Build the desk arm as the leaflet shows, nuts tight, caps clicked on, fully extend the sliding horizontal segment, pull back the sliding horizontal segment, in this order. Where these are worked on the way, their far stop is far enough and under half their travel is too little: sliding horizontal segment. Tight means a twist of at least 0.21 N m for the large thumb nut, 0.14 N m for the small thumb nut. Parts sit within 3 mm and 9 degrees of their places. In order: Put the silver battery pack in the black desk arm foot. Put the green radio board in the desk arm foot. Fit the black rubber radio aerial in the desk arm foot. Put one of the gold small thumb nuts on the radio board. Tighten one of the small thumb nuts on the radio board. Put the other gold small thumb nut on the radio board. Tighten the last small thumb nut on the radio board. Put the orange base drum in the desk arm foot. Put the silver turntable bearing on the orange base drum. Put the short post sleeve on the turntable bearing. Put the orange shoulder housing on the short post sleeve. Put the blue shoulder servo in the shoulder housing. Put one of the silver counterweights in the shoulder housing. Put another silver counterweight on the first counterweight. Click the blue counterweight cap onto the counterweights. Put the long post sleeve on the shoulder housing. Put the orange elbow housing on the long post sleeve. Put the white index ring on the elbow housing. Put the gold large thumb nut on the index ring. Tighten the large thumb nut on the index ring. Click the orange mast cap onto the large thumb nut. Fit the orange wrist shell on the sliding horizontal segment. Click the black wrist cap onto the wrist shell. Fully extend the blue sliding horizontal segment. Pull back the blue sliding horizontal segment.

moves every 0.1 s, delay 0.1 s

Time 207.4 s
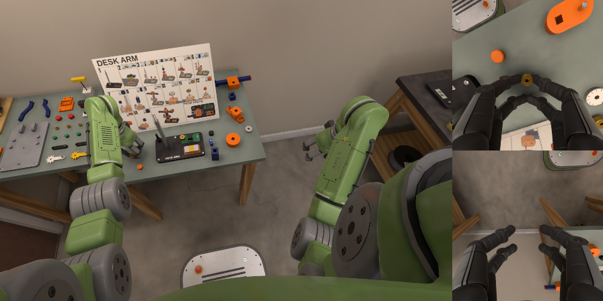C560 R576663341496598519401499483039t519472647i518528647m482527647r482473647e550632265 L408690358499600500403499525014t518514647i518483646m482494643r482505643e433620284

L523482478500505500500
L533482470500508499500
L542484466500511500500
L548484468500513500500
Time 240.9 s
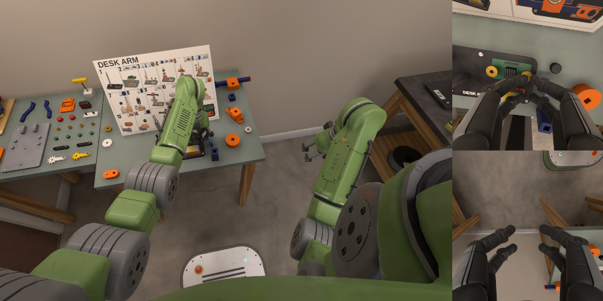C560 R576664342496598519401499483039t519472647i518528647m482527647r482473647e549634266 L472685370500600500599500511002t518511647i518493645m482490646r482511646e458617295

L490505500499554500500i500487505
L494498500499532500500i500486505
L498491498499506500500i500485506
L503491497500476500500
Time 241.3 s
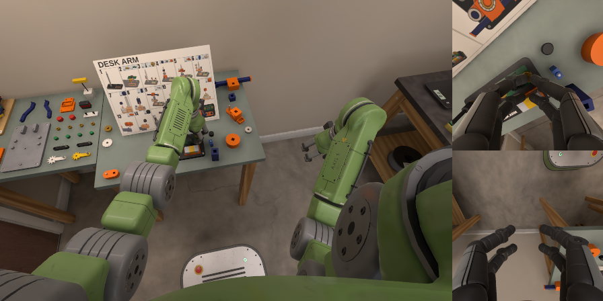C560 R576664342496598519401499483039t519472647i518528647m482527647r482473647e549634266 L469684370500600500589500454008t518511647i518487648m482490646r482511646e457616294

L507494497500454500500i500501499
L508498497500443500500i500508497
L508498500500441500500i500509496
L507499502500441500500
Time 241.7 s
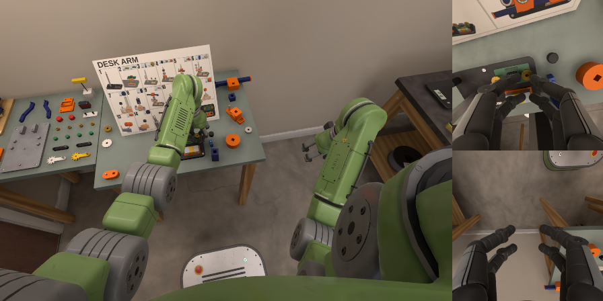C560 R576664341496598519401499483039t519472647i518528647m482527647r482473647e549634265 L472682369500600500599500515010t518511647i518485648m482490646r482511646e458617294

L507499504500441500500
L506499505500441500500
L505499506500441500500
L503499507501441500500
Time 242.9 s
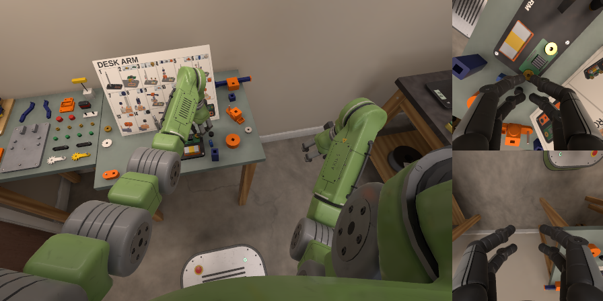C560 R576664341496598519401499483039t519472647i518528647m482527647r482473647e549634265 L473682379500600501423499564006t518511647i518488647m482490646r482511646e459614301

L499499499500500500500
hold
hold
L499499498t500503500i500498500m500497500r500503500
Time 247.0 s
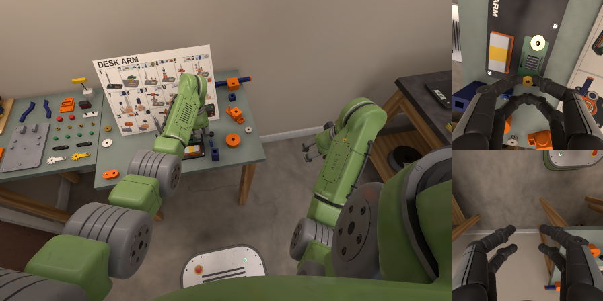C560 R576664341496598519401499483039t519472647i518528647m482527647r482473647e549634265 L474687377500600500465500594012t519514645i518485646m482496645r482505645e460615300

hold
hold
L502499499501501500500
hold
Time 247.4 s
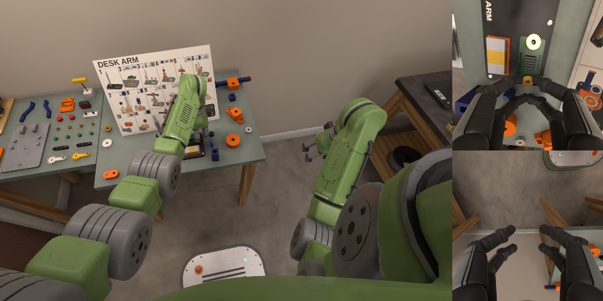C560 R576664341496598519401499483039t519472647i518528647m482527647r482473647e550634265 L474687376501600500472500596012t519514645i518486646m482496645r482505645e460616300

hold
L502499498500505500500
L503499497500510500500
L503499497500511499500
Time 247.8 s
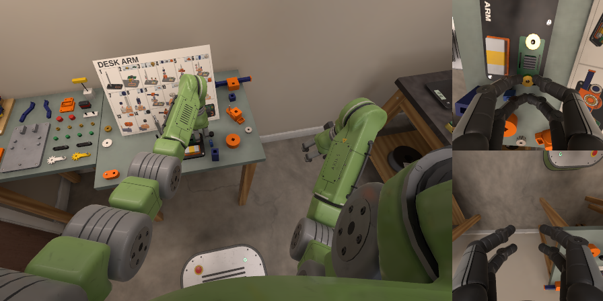C560 R576664341496598519401499483039t519472647i518528647m482527647r482473647e550634265 L475687376500600501477499597012t519514645i518486646m482496645r482505645e460616299

L503498497500510499500
hold
hold
L502499498500501500500
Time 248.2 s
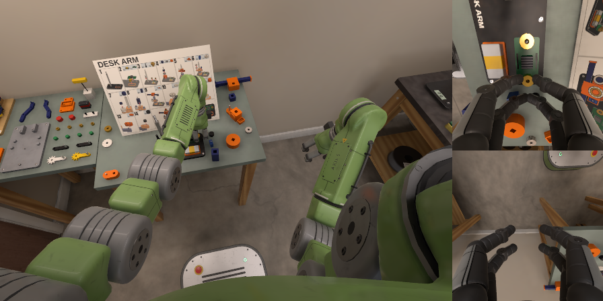C560 R576664341496598519401499483039t519472647i518528647m482527647r482473647e550634265 L475687376501600501487499599012t519514645i518486646m482496645r482505645e460616299

hold
hold
L503498498500504500500i501543471
L503498498500507499500i501543471
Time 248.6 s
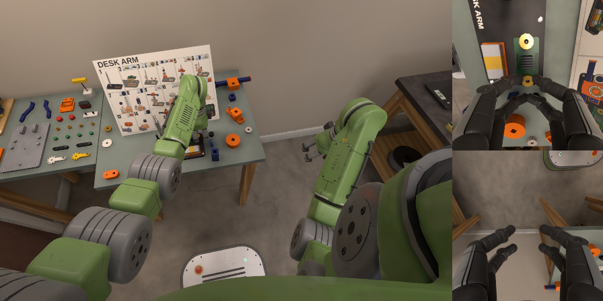C560 R576664341496598519401499483039t519472647i518528647m482527647r482473647e550634265 L475687375500600501488499599012t519514645i518486646m482496645r482505645e460616299

L503498498500506499500i502543471
Li502543471
Li502543471
Li502543471
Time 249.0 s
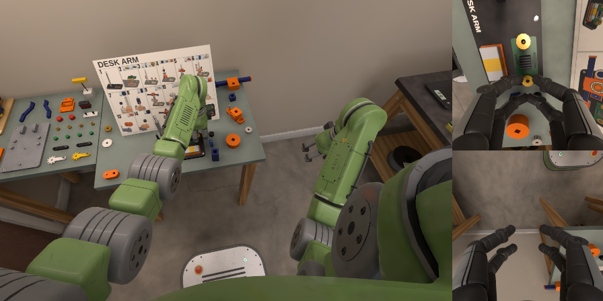C560 R576664341496598519401499483039t519472647i518528647m482527647r482473647e550634265 L475687375501600501495499600012t519514645i518485646m482496645r482505645e460616299

Li502543471
L503498498500504500500i502543471
L503498497500507500500i502543471
L503498497500506500500i502543471
Li502543471
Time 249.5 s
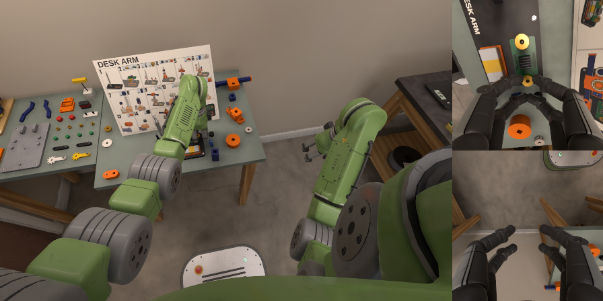C560 R576664341496598519401499483039t519472647i518528647m482527647r482473647e550634265 L475687375500600501501499600012t519514645i518486646m482496645r482505645e460616298

Li502543471
Li502543471
Lt499477488i502534480m500532478r500469479
Lt500492497i501513495m500512494r500488494
L501498499t500501500i500500501m500499500r500501500
Lt500501500i500499500
Lt499501500i500499500m500499500r500501500
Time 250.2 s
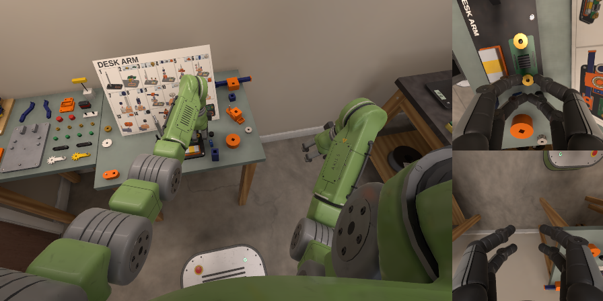C560 R576664341496598519401499483039t519472647i518528647m482527647r482473647e549634265 L475687375500600501502499600017t520516646i518483647m482494646r482507646e460616299

Lt499501500i500499499m500499500r500501500
Lt499505500i500496499m500493500r500506500
Lt499509500i500493499m500486500r500513500
Lt500506500i500494500r500512501
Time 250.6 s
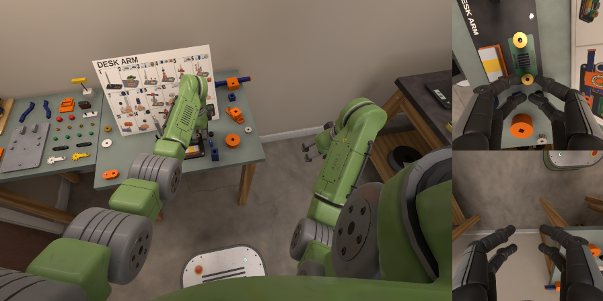C560 R576664341496598519401499483039t519472647i518528647m482527647r482473647e549634265 L475687375500600501502499600027t519522646i518479646m482487646r482513646e460616299

Lt500501501i500498501m500491501r500509501
Lt500497501i500501501
Lt500498500
hold
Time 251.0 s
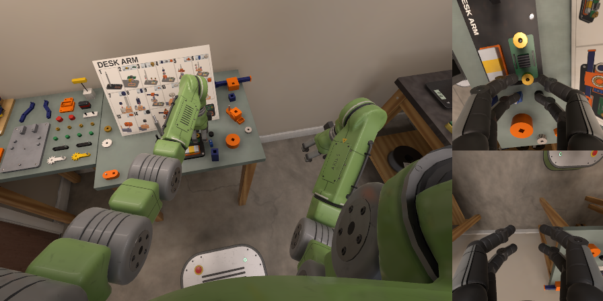C560 R576664341496598519401499483039t519472647i518528647m482527647r482473647e549634265 L475687375500600501502499600029t519522647i518478647m482479647r482522647e460616299

hold
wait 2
L500499499500496500500t500498499i500504499m500504499r500497499
L500499500500490500500t500495498i500509497m500509497r500492497
L499500502500479500500t500499500i500502499m500502499r500498500
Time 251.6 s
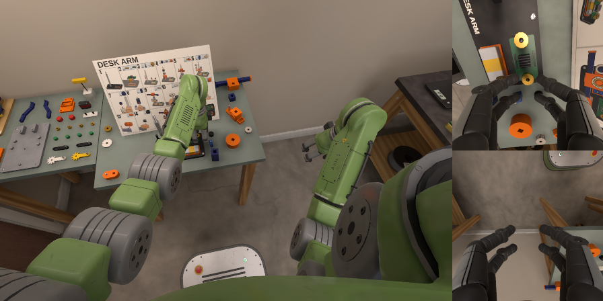C560 R576664341496598519401499483039t519472647i518528647m482527647r482473647e549634265 L475687375500600500495500600023t519520645i518481646m482482646r482519645e460616299

L498500504500468500500t500497500i500505499m500505499r500495499
L497499505501461500500t500502502i500496502m500495502r500504502
L497498505501461500500t500501501i500496502
L497499503500465500500i500495501
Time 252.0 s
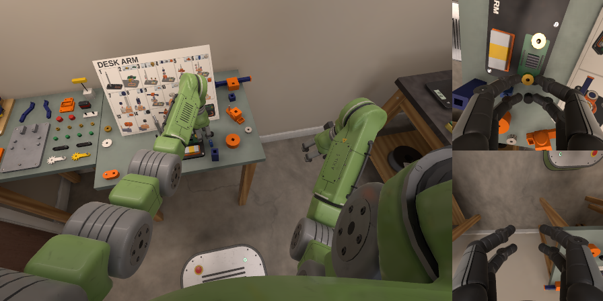C560 R576664341496598519401499483039t519472647i518528647m482527647r482473647e549634265 L474687378500600501448499586024t519520647i518480647m482481646r482519646e460615301

L496499502500471500500i500499500
L497499501500483500500
L498499500501493500500
hold
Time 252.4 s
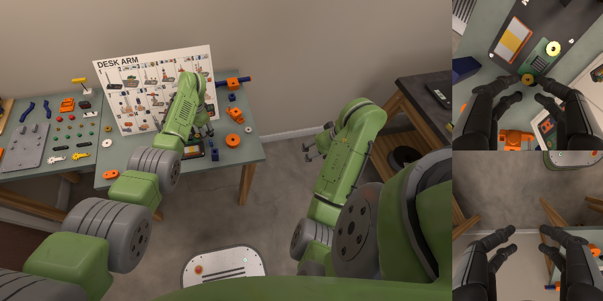C560 R576664341496598519401499483039t519472647i518528647m482527647r482473647e549634265 L473687379500600501427499568025t519520647i518479647m482479647r482520647e459614302

L499499498
hold
Lt500497500i500503500m500503500r500497500
Lt500495500i500506500m500505500r500495500
L499499498500501499500t500495500m500506500r500494500
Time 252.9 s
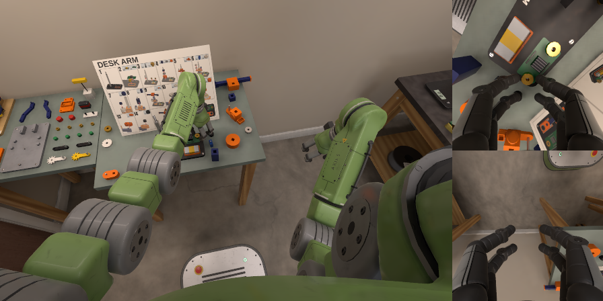C560 R576664341496598519401499483039t519472647i518528647m482527647r482473647e549634265 L473687379500600501427499568022t519519647i518480647m482481647r482519647e459614302

Lt500495500i500506500m500506500r500494500
L499499497500501500500t500500499i500501500m500506500r500494500
Lt500500499i500500499m500506500r500494500
L499499498500501500500m500506500r500494500
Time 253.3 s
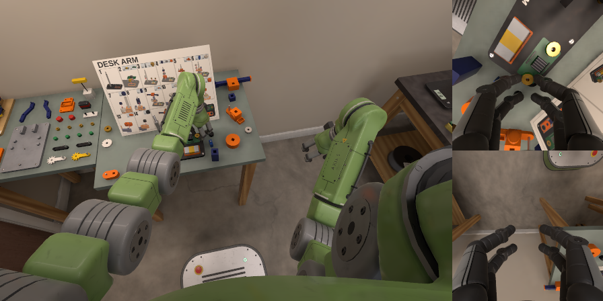C560 R576664341496598519401499483039t519472647i518528647m482527647r482473647e549634265 L473687378500600501428499569018t519517647i518483648m482488647r482512647e459615301

L500499499500502500500m500506500r500494500
L500499499500503500500i500502499m500502499r500498499
L500499498500503500500t500487495i500520492m500517491r500483491
L500499498500505500500t500475488i500535481m500532478r500468478
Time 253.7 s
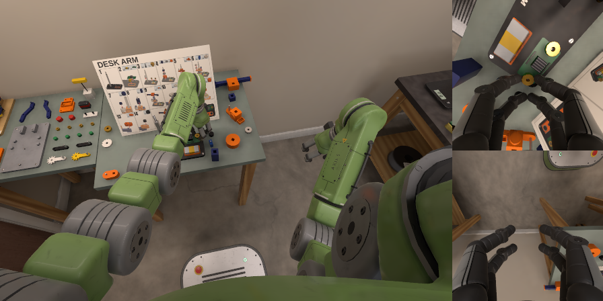C560 R576664341496598519401499483039t519472647i518528647m482527647r482473647e549634265 L473687378500600501430499571018t519517646i518483647m482493647r482507647e459615301

L500499498500509500500t500468481i500544470m500540468r500460468
L501499498500512500500i500543471
L501498498500514500500
L502498497500515500500
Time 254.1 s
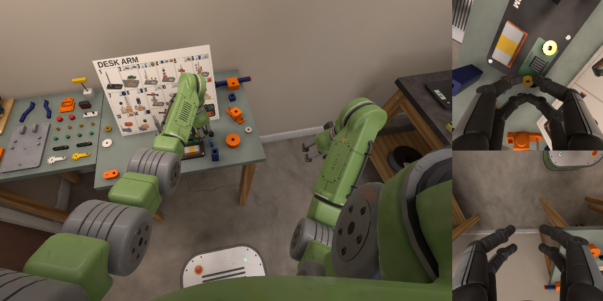C560 R576664341496598519401499483039t519472647i518528647m482527647r482473647e549634265 L473687378500600501439499580012t519514645i518485646m482495645r482505645e460615301

L502498497501515499500t499471483
L502498498501514499500
L502498498500513500500
L502498498500511500500
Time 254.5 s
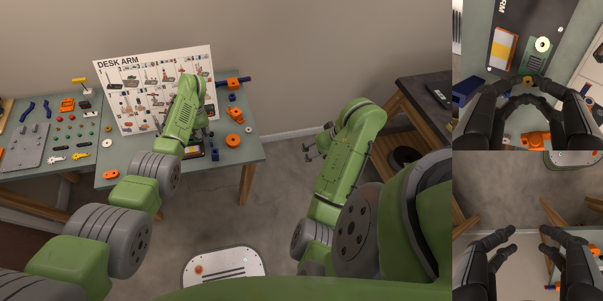C560 R576664341496598519401499483039t519472647i518528647m482527647r482473647e550634265 L474687377501600501457499590012t520514645i518486646m482495645r482505645e460615300

L502498499500507500500
hold
hold
L502498499501505500500
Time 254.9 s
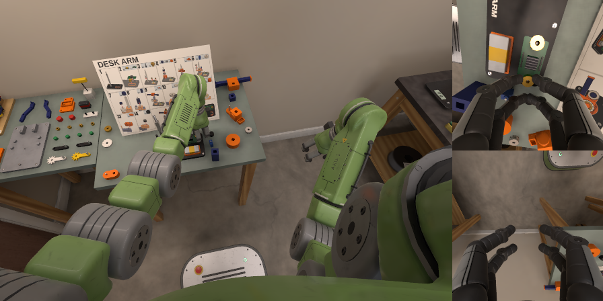C560 R576664341496598519401499483039t519472647i518528647m482527647r482473647e550634265 L474687377500600500464500593012t520514645i518486646m482495645r482505645e460615300

L502498499501508500500
L502498499500506500500
hold
hold
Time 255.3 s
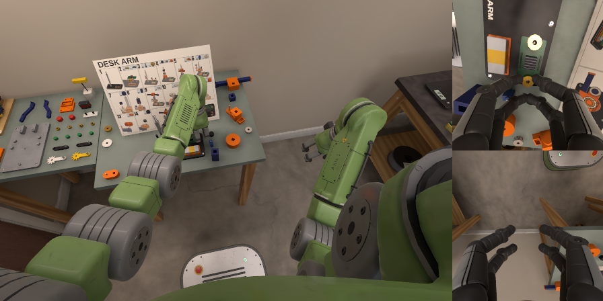C560 R576664342496598519401499483039t519472647i518528647m482527647r482473647e550634265 L474687377500600501470499595012t520514645i518486646m482495645r482505645e460615300

L503498499500505499500
L503498499501508499500
L503498499501507500500
hold
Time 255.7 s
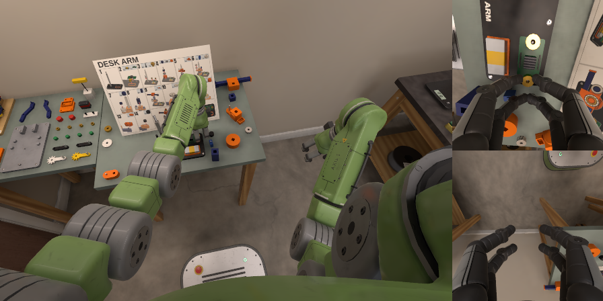C560 R576664341496598519401499483039t519472647i518528647m482527647r482473647e550634265 L475687376501600501476499597012t520514645i518486646m482495645r482505645e460616300

Li501542472
Li501542472
L503498500500501499500i502543471
L503498499500505499500i502543471
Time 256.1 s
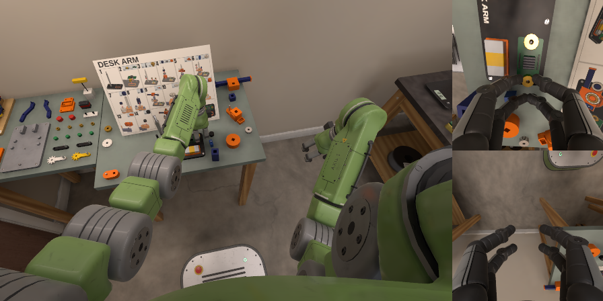C560 R576664342496598519401499483039t519472647i518528647m482527647r482473647e550634265 L475687376500600501477499597012t520514645i518486646m482495645r482505645e460616300

L503498499500508500500i502543471
L504498499i502542471
Lt498471483i502542471
L505497500501501499500i502542472
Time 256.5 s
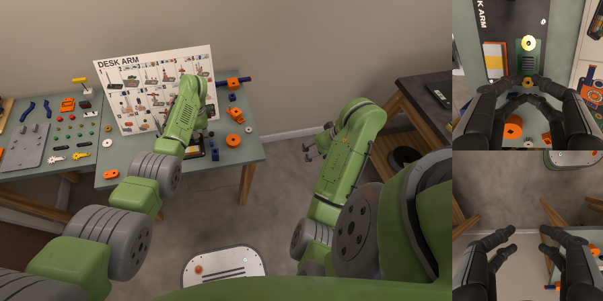C560 R576664342496598519401499483039t519472647i518528647m482527647r482473647e550634265 L475687376500600500483500599010t520513645i518486645m482495645r482505645e461616300

Li502541472
Li502541472
L506497500500502499500i502541472
L507497499500508499500i502541472
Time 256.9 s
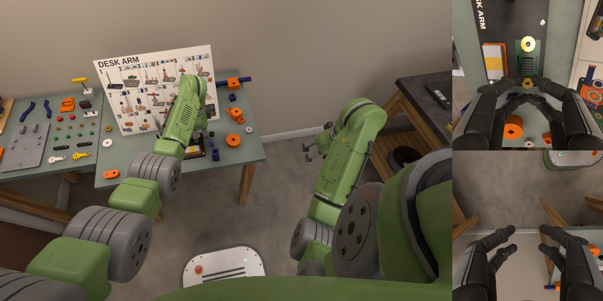C560 R576664342496598519401499483039t519472647i518528647m482527647r482473647e550634265 L474687376500600501484499599010t519512645i518487645m482495645r482505645e460616300

L508497498500513500500i502541472
L508497498500511500500i502541472
L508497499i502541472
Li502541472
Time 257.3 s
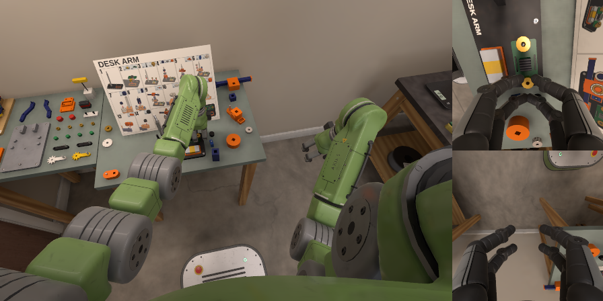C560 R577664341496598519401499483039t519472647i518528647m482527647r482473647e550634265 L475687375500600500497500600009t520512645i518487645m482495645r482505645e461616299

Li503541472
L508497500501501499500i503541472
L509497499501505499500i503541472
L509497499500508499500
L509497499500506499500
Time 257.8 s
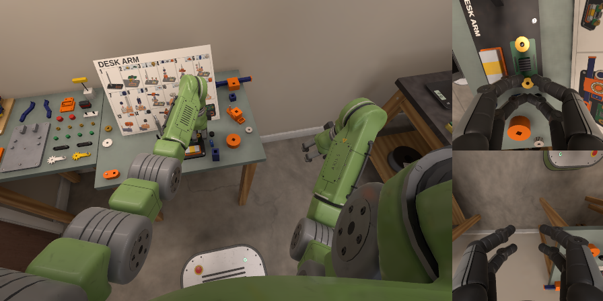C560 R577664341496598519401499483039t519472647i518528647m482527647r482473647e550634265 L475687375500600501500499600009t520512645i518487645m482495645r482505645e461616299

hold
hold
L510497499500505499500
L511497498500508499500
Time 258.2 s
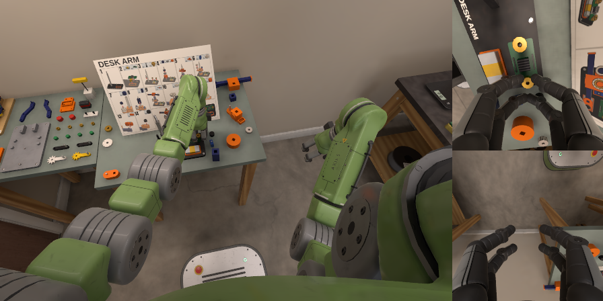C560 R577664341496598519401499483039t519472647i518528647m482527647r482473647e550634265 L475687375500600500504499600009t520512645i518487645m482495645r482505645e461616299

L511497498500507499500
hold
hold
L511497498500505499500
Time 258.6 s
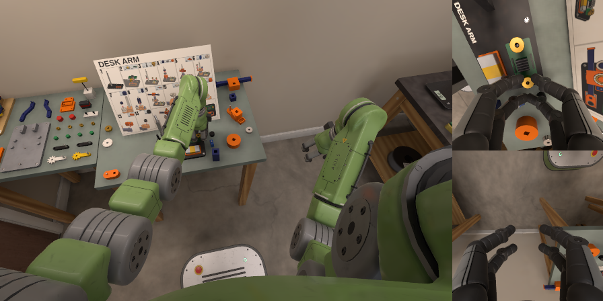C560 R577664341496598519401500483039t519472647i518528647m482527647r482473647e551634265 L476687375500600500510500599009t521512645i518487645m482495645r482505645e461616299

L512497497500509499500
hold
hold
hold
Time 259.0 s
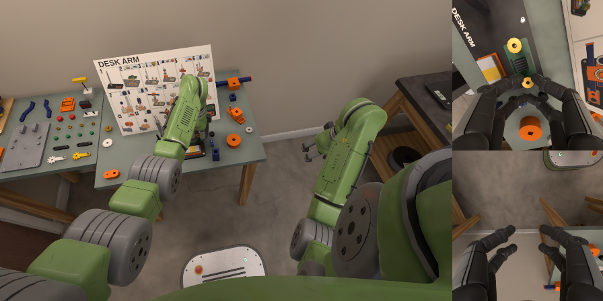C560 R577664341496598519401500483039t519472647i518528647m482527647r482473647e551634265 L476687374500600500517500599009t521512645i518487645m482495645r482505645e461616298

L512497498500505499500
L513497497500509499500
hold
L513497498500504499500
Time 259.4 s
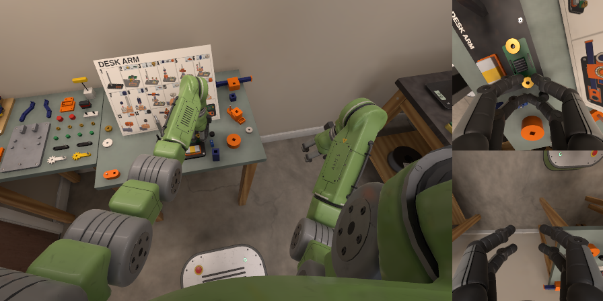C560 R577664341496598519401500483039t519472647i518528647m482527647r482473647e551634265 L476687374500600500523500597010t521512645i518486645m482495645r482505645e462617298

hold
hold
L513497497500505499500
L513497496500509499500
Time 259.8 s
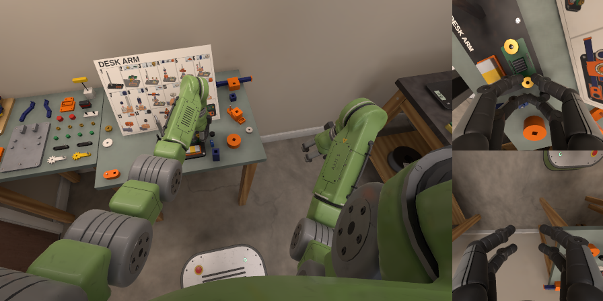C560 R577664341496598519401500483039t519472647i518528647m482527647r482473647e551634265 L476687374500600500524500597010t521512645i518486645m482495645r482505645e462617298

hold
hold
L513498497
hold
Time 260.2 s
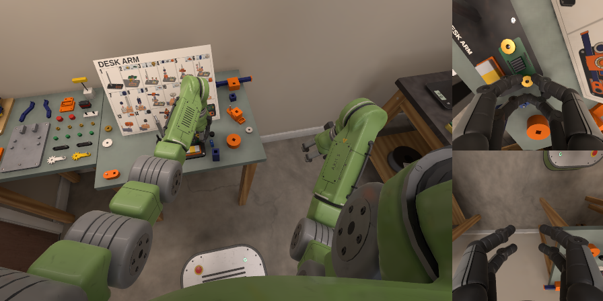C560 R577664341496598519401500483039t519472647i518528647m482527647r482473647e551634265 L476687373500600500531500595011t521512645i518485646m482495645r482505645e462617298

L512498496500503498500
L512498495500509498500
L513498494500514499500
L513498494500511499500
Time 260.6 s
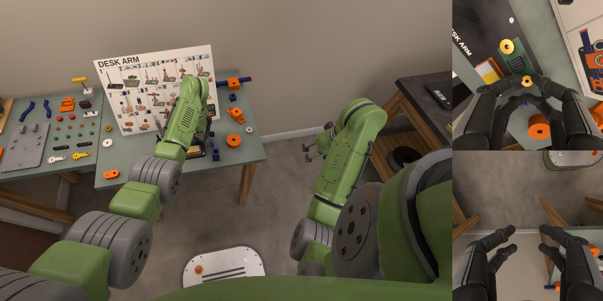C560 R577664341496598519401500483039t519472647i518528647m482527647r482473647e551634265 L476687373500600501537499593012t521512645i518484646m482495645r482505645e462617297

hold
hold
L513498495499504499500
L513498494499507499500
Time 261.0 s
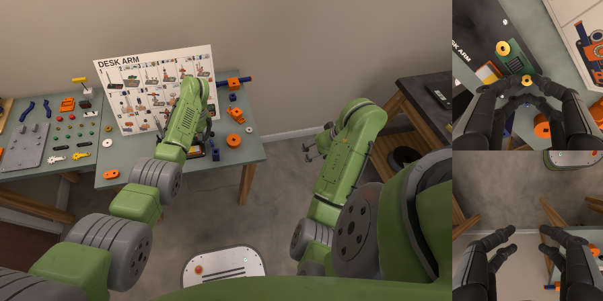C560 R577664341496598519401500483039t519472647i518528647m482527647r482473647e551634265 L477687373500600501543499590012t521512645i518484646m482495645r482505645e462617296

L514498494
hold
hold
L509498496t498478488i500536479m500531479r500469479
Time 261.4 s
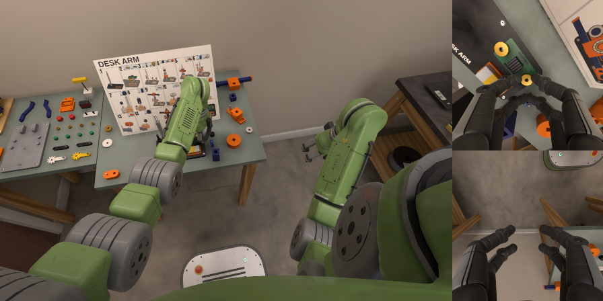C560 R577664341496598519401500483039t519472647i518528647m482527647r482473647e551634264 L477687372500600501547500588012t521512645i518484647m482495645r482505645e462617296

L505498497500500498500t499492497i500514495m500512494r500488494
L505498498500497499500t500501500i500500501m500499500r500501500
L506499499500491499500i500499500
L506499502500473500500t499501500i500500499m500499500r500501500
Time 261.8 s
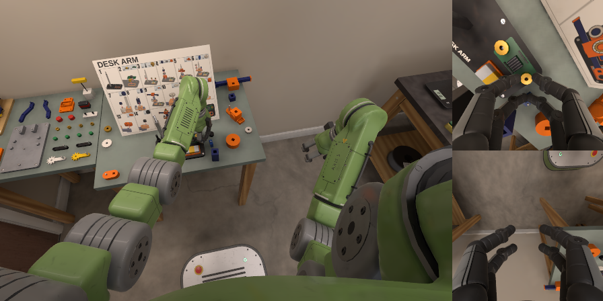C560 R576664341496598519401499483039t519472647i518528647m482527647r482473647e549634265 L476687373501600500542499591017t522514645i518480648m482493646r482507646e460617297

L502499506500454500500t500502500i500500499m500499500r500501500
L499499509500444500500t499506500i500496499m500494500r500506500
L496500508500443499500t499507501i500496500m500489501r500511501
L496500507500448500500t498507501i500499500m500489501r500511501
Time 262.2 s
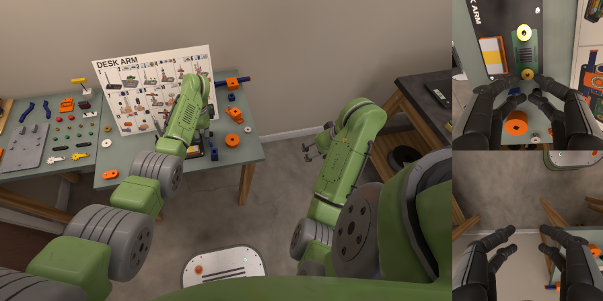C560 R576664341496598519401499483039t519472647i518528647m482527647r482473647e549634265 L476687377500600500473500596025t521519646i518479647m482488646r482512646e460615301

L496499504500456500500t498502501i500501500
L497498501501474500500t499499500
Lt499498500r500502500
Lm500499500
